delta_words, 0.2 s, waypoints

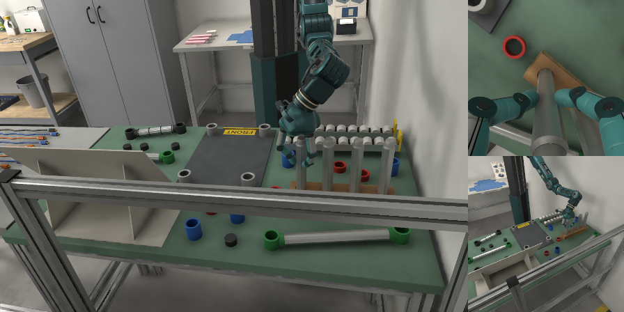R 114 532 779, 0 100 0, 100 0 -7, 21, tips 0 -17 152, 17 10 152, -17 10 152. Base. Camera 664, -6 54 84, 99 11 0

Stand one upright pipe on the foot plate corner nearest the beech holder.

R up 20 close 15t500516492i479487487m521488487 B500500500
